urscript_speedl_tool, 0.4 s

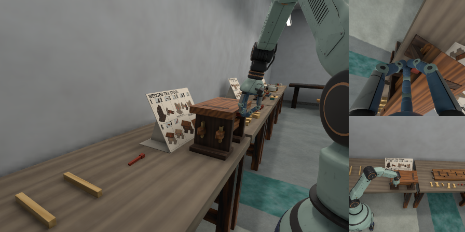R 311 186 820, -11 99 7, -84 -13 53, 3, tips 0 -10 147, 9 4 147, -8 4 147. Base. Camera 399, 1 25 97, 100 -4 0

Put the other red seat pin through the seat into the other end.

speedl(in_tool([0.002, -0.016, -0.079, 0.00, 0.00, 0.00]), a=5)
rq_move(213)
set_thumb([0.000, -0.036, 0.000])
set_index([0.030, 0.015, -0.001])
set_middle([-0.030, 0.017, 0.000])
set_base([0.000, 0.000, 0.000])
